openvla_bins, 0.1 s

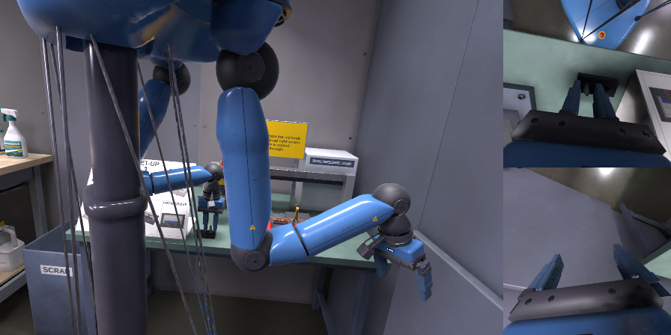R 367 277 626, 28 92 27, -46 -12 88, 94. L -161 236 1011, -8 97 25, -100 -9 3, 26. Base. Camera 528, 8 -97 -25

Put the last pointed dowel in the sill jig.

128 128 128 128 128 128 255 128 128 128 128 127 128 71 128 128 128
